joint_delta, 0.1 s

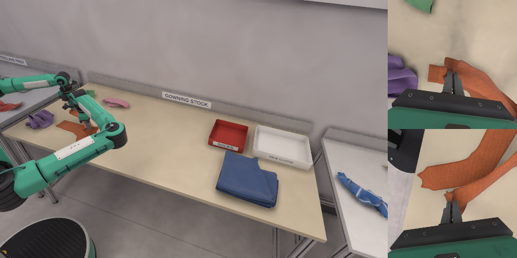R joints 94 18 -87 95 -87 93 -58, 564 1 112, 1 1 -100, 71 70 1, 3. L joints 92 43 -85 91 -89 96 61, 641 251 112, 1 0 -100, 22 -98 0, 3. Torso joints 530. Base. Camera 12 -966 901, 70 35 -62, 49 -87 7

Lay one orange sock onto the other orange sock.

R489502494532493492527497 L487522498538496490516497 B500500500
